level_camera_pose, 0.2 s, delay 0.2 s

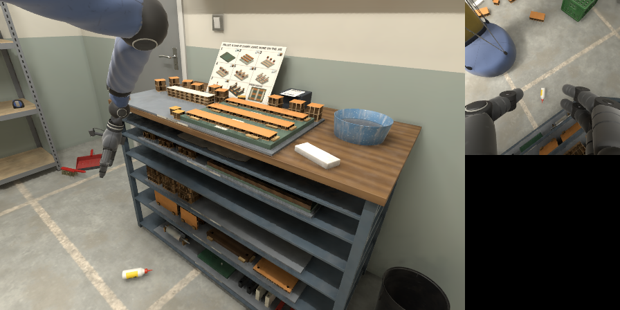R -532 557 953, -38 92 -9, -24 0 97, 72, tips 0 -48 177, 15 46 178, -15 46 178. Base. Camera 1267, 0 46 89, 100 -1 0
R367639488462592491476500597072t500500500i500500500m500500500 B500500500

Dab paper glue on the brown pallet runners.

R367649488463592491476500597072
